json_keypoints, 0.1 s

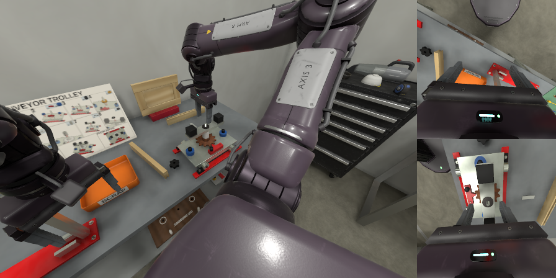R 343 -511 203, 0 0 -100, 92 -40 0, 59. L 370 -61 223, 0 0 -100, 0 100 0, 110. Camera 92 -76 537, 34 -65 -68, -89 -46 0
{"right": {"points": [343.0, -511.5, 322.9, 306.8, -495.5, 203.0, 378.9, -526.6, 202.7]}, "left": {"points": [370.5, -61.0, 342.6, 370.2, 4.1, 222.6, 370.3, -125.9, 222.5]}}

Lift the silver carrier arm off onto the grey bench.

{"right": {"points": [339.8, -520.0, 302.8, 303.4, -504.4, 183.0, 375.4, -535.6, 182.7]}, "left": {"points": [370.8, -62.1, 342.3, 370.6, 3.0, 222.4, 370.6, -127.0, 222.3]}}
